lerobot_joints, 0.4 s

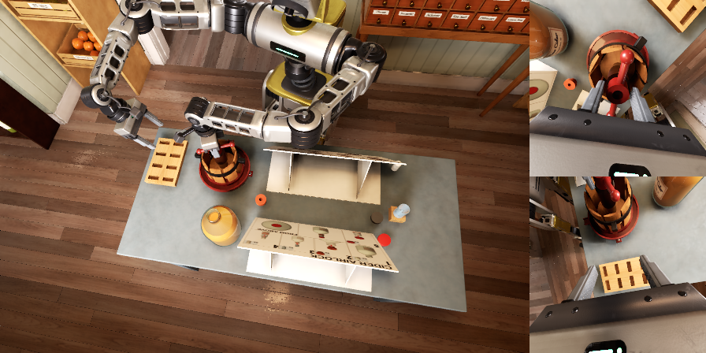R joints 111 52 -117 73 -49 86 85, 486 -291 1084, -15 41 -90, 94 35 0, 76. L joints 97 -6 -95 73 -82 87 -150, 418 -108 1041, 0 0 -100, -75 -66 0, 46. Torso joints 476. Base. Camera 717 320 1922, -30 -24 -92, -50 87 -7
{"right_j1.pos": 111.2, "right_j2.pos": 51.6, "right_j3.pos": -116.8, "right_j4.pos": 73.0, "right_j5.pos": -48.8, "right_j6.pos": 86.5, "right_j7.pos": 84.9, "right_grip.pos": 69, "left_j1.pos": 97.0, "left_j2.pos": -6.3, "left_j3.pos": -95.1, "left_j4.pos": 72.8, "left_j5.pos": -81.6, "left_j6.pos": 86.6, "left_j7.pos": -149.8, "left_grip.pos": 42, "t1.pos": 476.3, "forward.pos": 0.0, "left.pos": 0.0, "turn_left.pos": 0.0}

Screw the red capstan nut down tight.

{"right_j1.pos": 111.2, "right_j2.pos": 51.6, "right_j3.pos": -116.8, "right_j4.pos": 73.0, "right_j5.pos": -48.8, "right_j6.pos": 86.5, "right_j7.pos": 84.9, "right_grip.pos": 69, "left_j1.pos": 99.6, "left_j2.pos": -6.1, "left_j3.pos": -93.0, "left_j4.pos": 73.6, "left_j5.pos": -79.6, "left_j6.pos": 88.6, "left_j7.pos": -144.9, "left_grip.pos": 38, "t1.pos": 476.3, "forward.pos": 0.0, "left.pos": 0.1, "turn_left.pos": 0.0}
